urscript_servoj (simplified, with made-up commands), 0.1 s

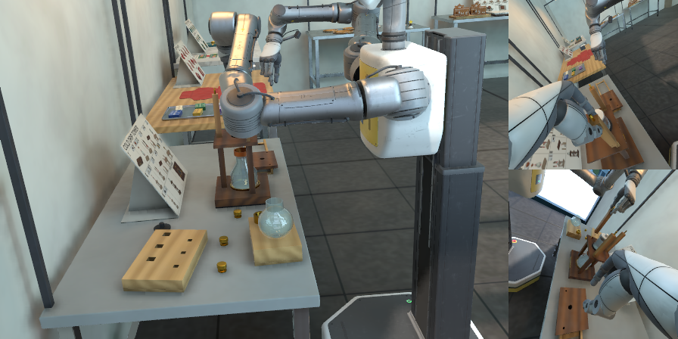R joints 86 127 -83 110 143 -75 -66, 363 -562 342, 0 0 -100, 45 89 0, 18, tips 15 27 134, 17 75 135, 7 47 80, -11 44 71. L joints 85 19 -41 105 90 -82 20, 481 -187 409, -16 -5 -99, -10 99 -3, 6, tips 16 -35 134, 18 -64 135, 7 -49 68, -11 -47 60. Torso joints 655. Base. Camera 456 1425 727, 1 -94 -35, -100 2 -7
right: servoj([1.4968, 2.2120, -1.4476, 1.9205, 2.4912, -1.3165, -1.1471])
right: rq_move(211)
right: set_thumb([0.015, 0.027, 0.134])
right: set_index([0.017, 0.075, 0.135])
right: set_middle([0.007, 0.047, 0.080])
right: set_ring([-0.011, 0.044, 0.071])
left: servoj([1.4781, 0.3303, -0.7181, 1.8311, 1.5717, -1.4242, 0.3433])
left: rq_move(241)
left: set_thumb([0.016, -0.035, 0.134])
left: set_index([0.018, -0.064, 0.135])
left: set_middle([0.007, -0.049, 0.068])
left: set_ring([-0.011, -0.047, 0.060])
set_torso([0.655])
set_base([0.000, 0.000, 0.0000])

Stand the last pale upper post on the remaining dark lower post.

right: set_thumb([0.014, 0.027, 0.134])
right: set_index([0.016, 0.075, 0.135])
right: set_ring([-0.011, 0.043, 0.071])
left: servoj([1.4532, 0.3212, -0.7400, 1.8488, 1.5400, -1.4031, 0.3526])
left: rq_move(255)
left: set_thumb([0.020, -0.061, 0.124])
left: set_index([0.022, -0.037, 0.123])
left: set_middle([0.007, -0.049, 0.067])
set_base([0.000, 0.000, -0.0004])
